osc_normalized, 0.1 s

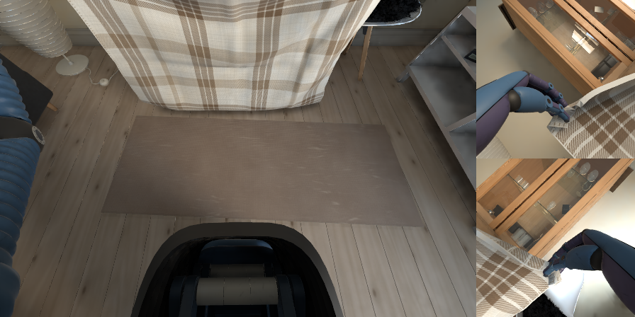R 1077 -549 814, 66 25 -71, 66 27 70, 7, tips 13 30 144, 15 52 143, 5 53 142, -11 47 137. L 1080 591 810, 69 -27 -67, -62 26 -74, 8, tips 12 -22 144, 23 -45 143, 5 -46 143, -11 -45 138. Camera 281 -1 980, 41 -1 -91, -1 -100 0

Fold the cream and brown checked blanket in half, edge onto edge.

[-0.111, -0.001, -0.133, -0.014, 0.034, 0.016, 1.00, 0.000, 0.000, 0.000, 0.000, 0.000, 0.000, 0.000, 0.000, 0.000, 0.000, 0.000, 0.000, -0.113, 0.002, -0.130, 0.013, 0.033, -0.020, 1.00, 0.000, 0.000, 0.000, 0.000, 0.000, 0.000, 0.000, 0.000, 0.000, 0.000, 0.000, 0.000]
